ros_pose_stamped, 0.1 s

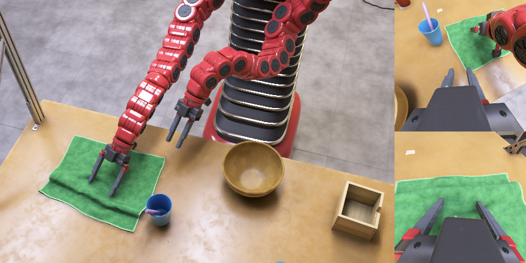R 869 -360 17, 72 -26 -65, -34 -94 0, 80. L 690 -165 108, 62 -25 -74, -37 -93 0, 30. Camera 1541 177 1409, -56 -17 -81, -29 96 0
right_pose: {position: {x: 0.8686, y: -0.3595, z: 0.0169}, orientation: {x: 0.893, y: -0.159, z: 0.415, w: 0.071}}
right_gripper: {position: 0.0800}
left_pose: {position: {x: 0.6900, y: -0.1649, z: 0.1078}, orientation: {x: 0.916, y: -0.178, z: 0.354, w: 0.068}}
left_gripper: {position: 0.0303}

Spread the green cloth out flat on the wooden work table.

right_pose: {position: {x: 0.8323, y: -0.3548, z: 0.0165}, orientation: {x: 0.909, y: -0.186, z: 0.365, w: 0.074}}
left_pose: {position: {x: 0.6899, y: -0.1644, z: 0.1078}, orientation: {x: 0.915, y: -0.179, z: 0.355, w: 0.069}}
